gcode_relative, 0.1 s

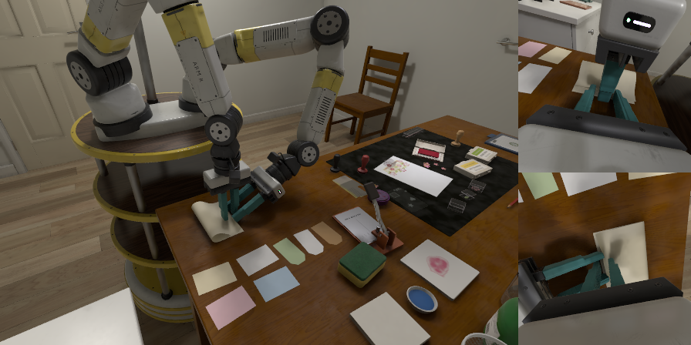R 460 42 15, 0 0 -100, 2 -100 0, 19. L 460 53 17, 1 -89 -46, -100 -1 0, 40. Camera 996 -189 527, -72 43 -55, 51 86 1

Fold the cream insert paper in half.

T1 G91 G1 X-0.2 Y2.0 Z-0.2 A0.0 B0.0 C0.0 S18.5
